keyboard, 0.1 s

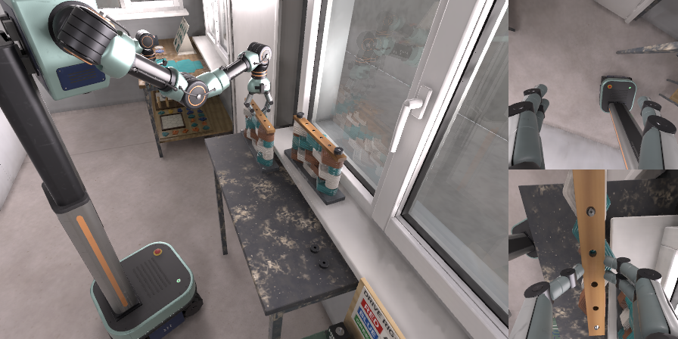R 16 586 1117, 0 100 -1, 95 1 32, 26, tips 0 -21 145, 12 22 146, -12 21 146. L -478 607 1378, 0 100 0, 65 0 -76, 126, tips 0 75 145, 12 -74 147, -12 -74 147. Base. Camera 782, 0 62 78, 100 0 0

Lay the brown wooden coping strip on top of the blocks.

R> f2 x15
